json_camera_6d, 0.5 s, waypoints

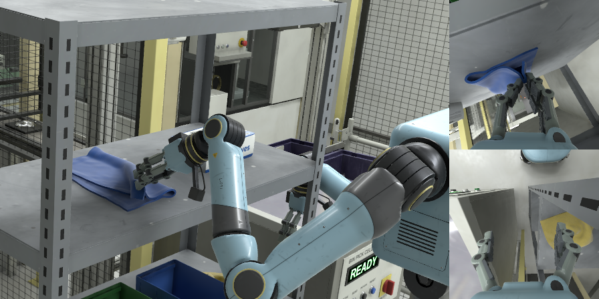R 212 260 2191, -10 95 31, -64 18 -75, 104. L -179 66 1601, -77 43 47, -60 -24 -76, 4. Camera 2004, 10 -95 -31
{"right": {"position": [0.212, 0.260, 2.191], "rotation": [0.766, 0.270, -0.584, -0.636, 0.181, -0.750], "gripper": 0.104}, "left": {"position": [-0.179, 0.066, 1.601], "rotation": [0.211, 0.871, -0.443, -0.596, -0.245, -0.765], "gripper": 0.004}}

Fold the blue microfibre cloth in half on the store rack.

{"right": {"position": [0.212, 0.260, 2.191], "rotation": [0.765, 0.270, -0.584, -0.636, 0.181, -0.750], "gripper": 0.104}, "left": {"position": [-0.172, 0.093, 1.619], "rotation": [0.202, 0.855, -0.478, -0.579, -0.289, -0.762], "gripper": 0.000}}
